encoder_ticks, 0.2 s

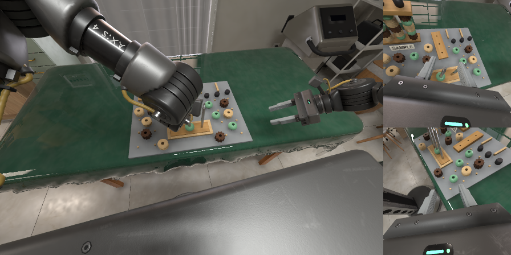R joints 100 102 -105 128 -46 25 -121, 358 -391 174, 33 69 -65, 90 -43 1, 54. L joints 118 -15 -111 123 -70 -38 23, 465 -93 213, 68 -35 -64, -46 -89 0, 54. Torso joints 676. Camera 118 -16 593, 52 -13 -84, -24 -97 0
3187,3208,855,3505,1524,2328,675,54,3393,1882,785,3446,1253,1610,2311,54,676

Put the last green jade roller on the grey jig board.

3187,3207,855,3505,1525,2328,675,54,3363,1868,759,3439,1253,1578,2318,54,676
